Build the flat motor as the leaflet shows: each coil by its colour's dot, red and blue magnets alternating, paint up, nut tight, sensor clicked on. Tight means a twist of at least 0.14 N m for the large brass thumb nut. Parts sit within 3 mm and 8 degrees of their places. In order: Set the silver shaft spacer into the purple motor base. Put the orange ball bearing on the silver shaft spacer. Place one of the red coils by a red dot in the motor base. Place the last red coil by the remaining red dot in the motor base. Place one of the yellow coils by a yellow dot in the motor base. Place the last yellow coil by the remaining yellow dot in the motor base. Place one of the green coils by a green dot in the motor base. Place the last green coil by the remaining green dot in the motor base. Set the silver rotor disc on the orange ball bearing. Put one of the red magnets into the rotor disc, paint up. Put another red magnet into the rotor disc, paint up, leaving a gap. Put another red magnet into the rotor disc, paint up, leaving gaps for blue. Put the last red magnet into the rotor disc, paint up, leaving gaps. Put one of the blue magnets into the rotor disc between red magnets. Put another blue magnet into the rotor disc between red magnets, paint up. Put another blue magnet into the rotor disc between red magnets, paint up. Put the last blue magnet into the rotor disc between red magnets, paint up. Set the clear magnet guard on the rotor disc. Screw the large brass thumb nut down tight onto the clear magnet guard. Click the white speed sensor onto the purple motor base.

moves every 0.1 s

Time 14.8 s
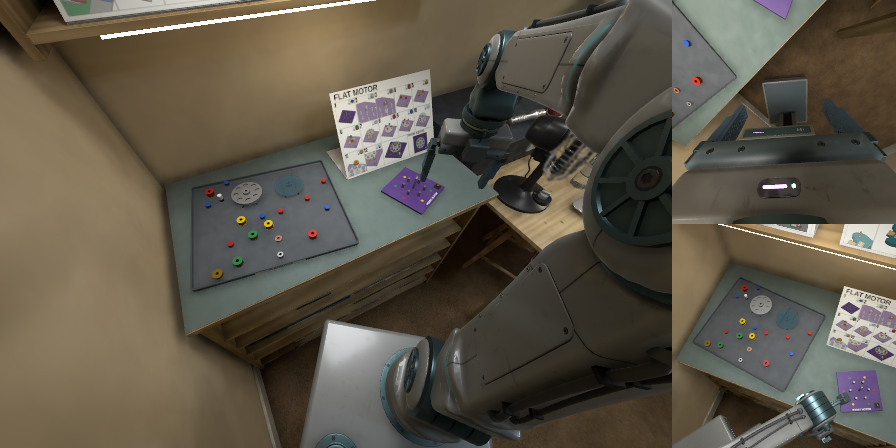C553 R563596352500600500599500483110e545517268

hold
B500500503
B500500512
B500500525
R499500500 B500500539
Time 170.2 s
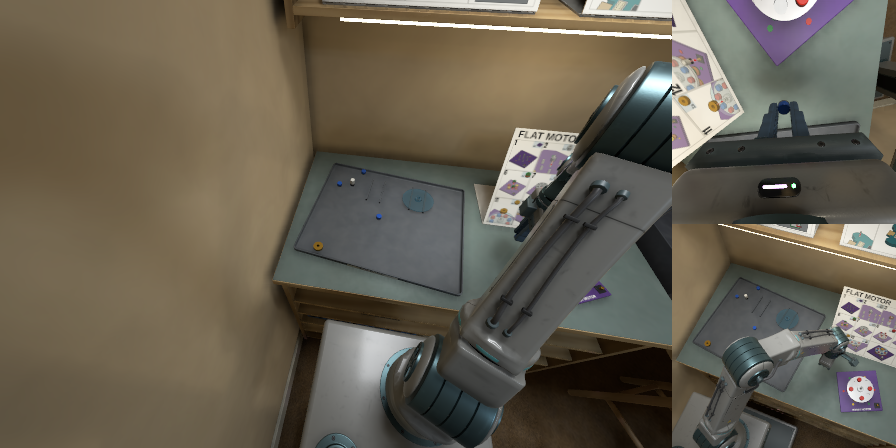C553 R629644349500600499463499407016e576533304

R563498486500514499500
R562500487500510499500e534519502
R558502488501506499500
R551505489501503500500
R540509491
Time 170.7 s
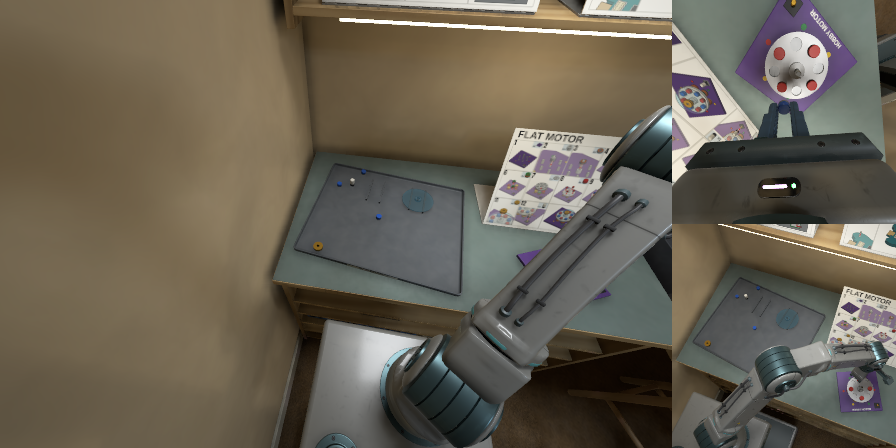C553 R660645343500600500448500414016e593544305

R526515494
R515520497500500499500
R506519499
R501516500
R499511499
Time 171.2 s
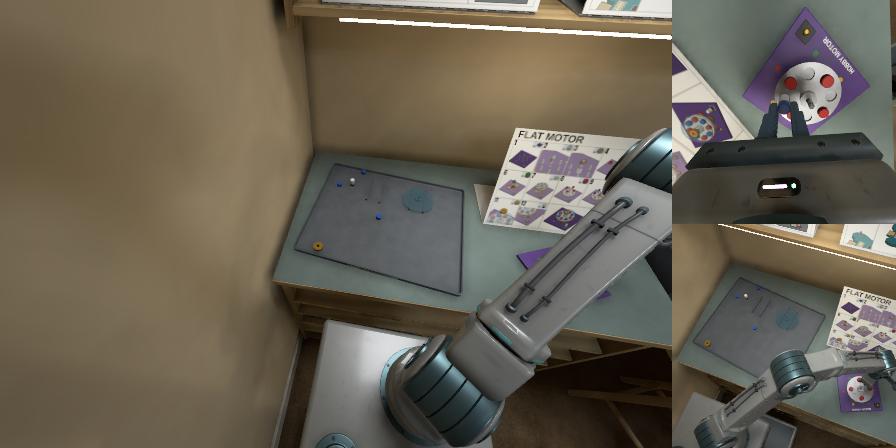C553 R668653341500600500448500414016e600550307

R499508499
R500504499
R500503500
hold
hold
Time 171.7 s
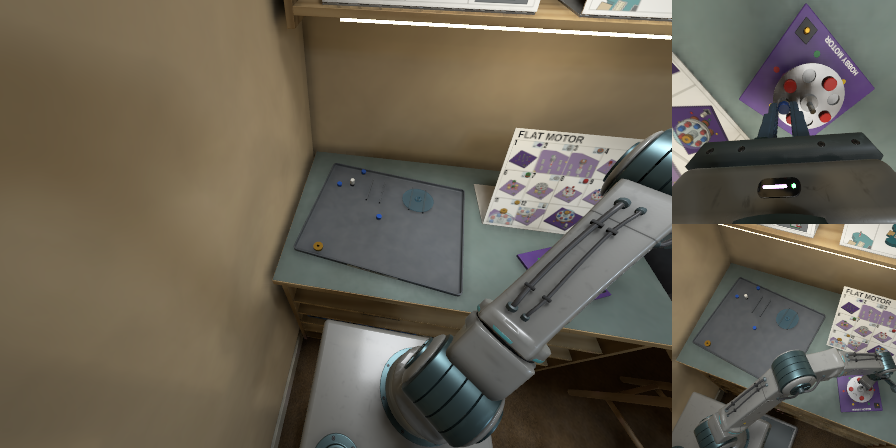C553 R667656341500600500448500414016e600551307

hold
R501501500
R502503500
R501505500
R500505500
R499505499
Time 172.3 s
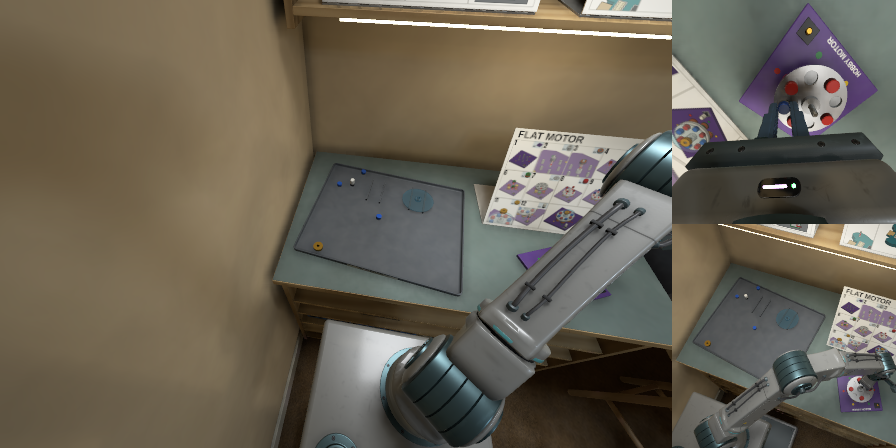C553 R668658341500600500448500414016e601552308

R500504499
hold
hold
hold
R500500500500500500515
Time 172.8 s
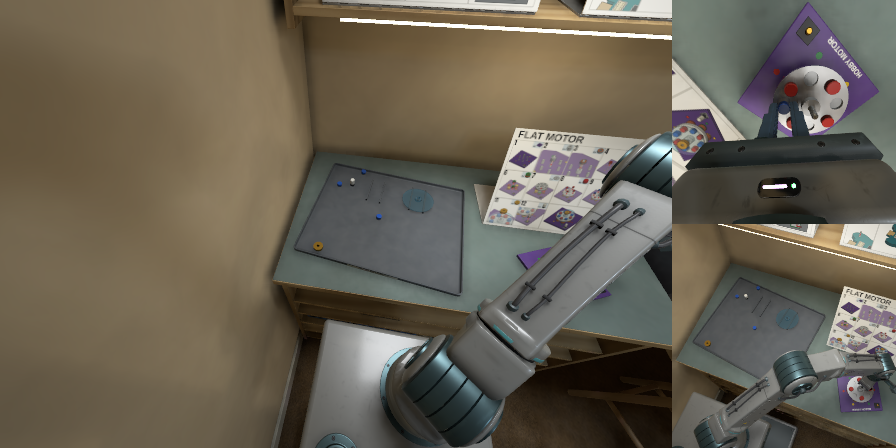C553 R668659341500600500448500414016e601553308

R500500500500500500507
hold
hold
R500500500
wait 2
R500489500
R500478500500500500510
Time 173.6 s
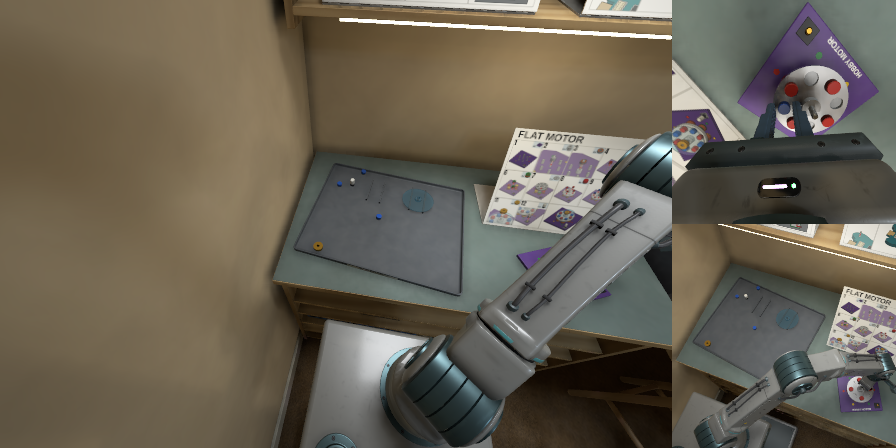C553 R668659341500600500448500414023e601552308

R500470501
R499471501500498500500
R491477504500493500500
R478485507500489500500
R460491513500486500500
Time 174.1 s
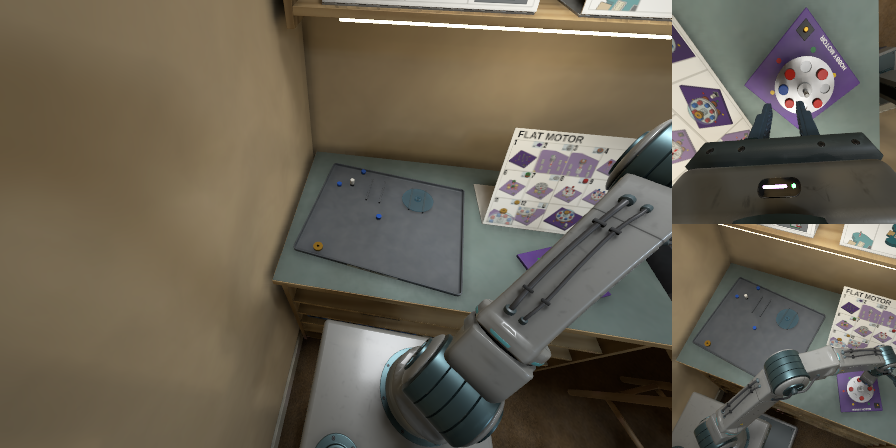C553 R664645342500600500456500410033e595545305

R446494518500484500500
R439497522500481500500
R437500522499478500500
R437501522499474500500
R436500522500472501500
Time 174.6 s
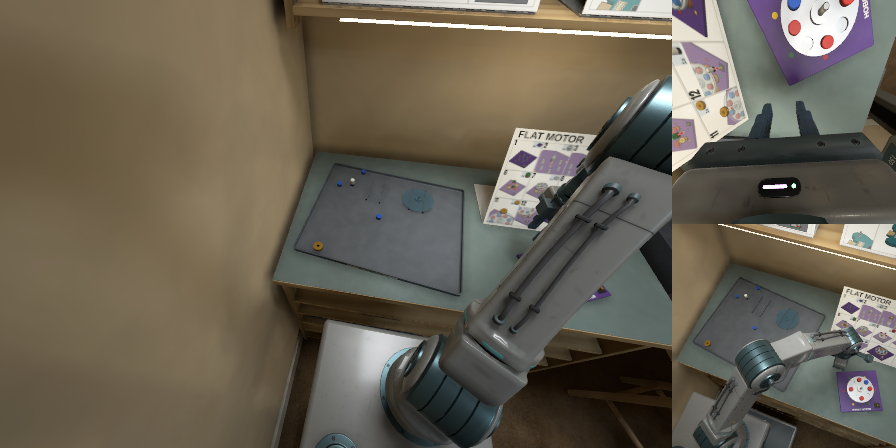C553 R637644351501600500486500401033e579535304

R437499520500471501500
R438500519500470500500
R437500520500470500500
R435500521500470501500e482493499
R436499521500470501500e484495500
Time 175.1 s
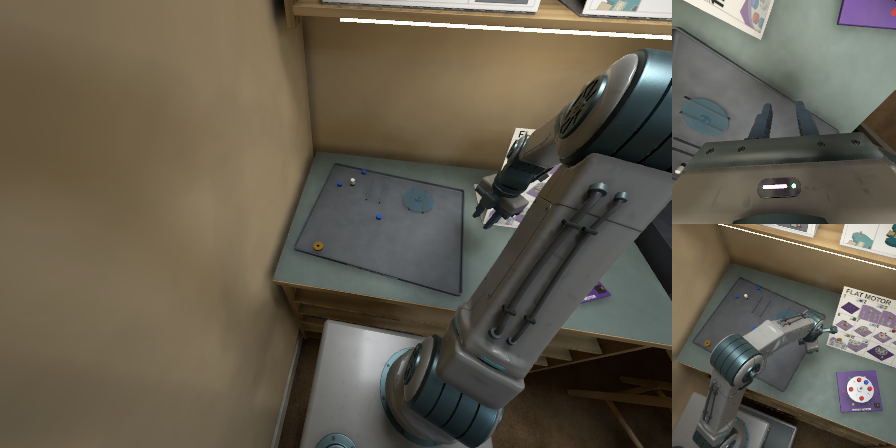C553 R601644363501600500543500410033e568530303

R437499521500472500500e483497502
R436499521500474500500
R436499521500476500500
R436501521500480501500
R435503521500484501500
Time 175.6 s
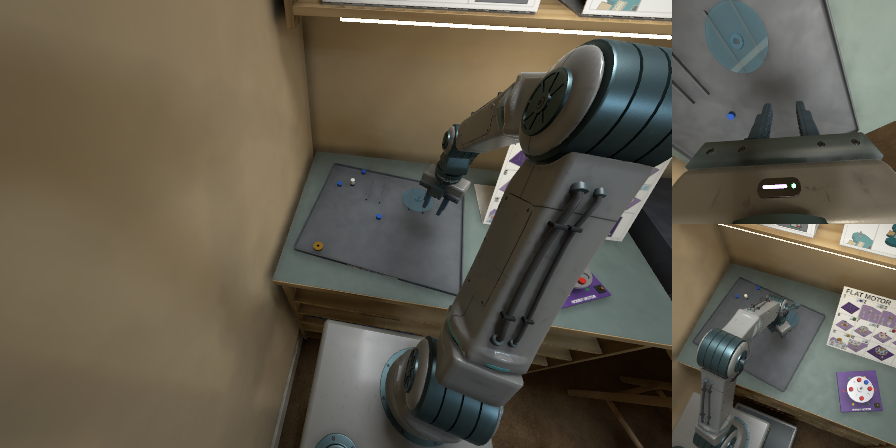C553 R568643374501600500578500438033e558529306

R437508521500489500500
R440512519500492500500
R448520516
R459526512
R475529508
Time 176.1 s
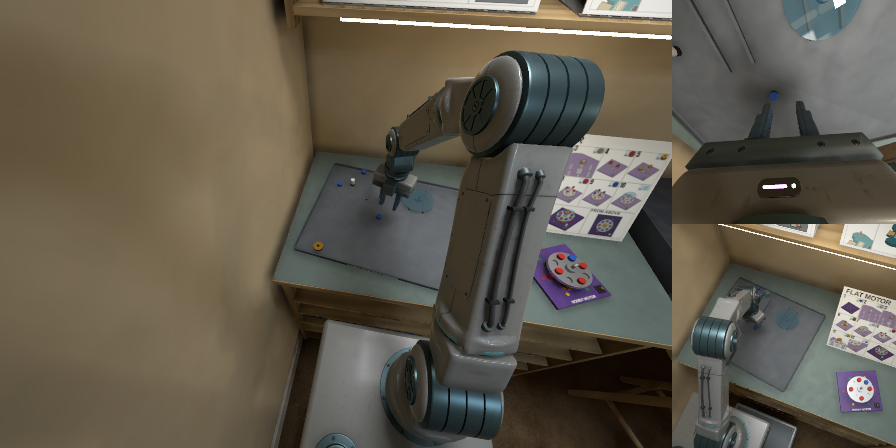C553 R539652382501600500585500448033e548535317

R488527505
R497520502
R499514500
R500508499
R500504499500499500500
